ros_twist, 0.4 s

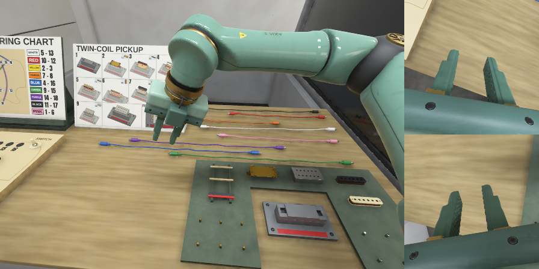R 530 -149 154, 31 25 -92, -38 -85 -36, 27. L 540 153 225, 52 -24 -82, -42 -91 0, 33. Base. Head -30 36. Camera 181 -44 417, 70 -40 -59, -50 -87 0

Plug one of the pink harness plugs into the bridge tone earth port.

right_twist: {linear: {x: 0.041, y: -0.045, z: -0.030}, angular: {x: 0.41, y: 0.35, z: -0.45}}
right_gripper: {position: 0.027}
left_twist: {linear: {x: 0.000, y: 0.000, z: 0.000}, angular: {x: 0.00, y: 0.00, z: 0.00}}
left_gripper: {position: 0.033}
cmd_vel: {linear: {x: 0.000, y: 0.000}, angular: {z: 0.000}}
head: {pan: 0.00, tilt: 0.00}
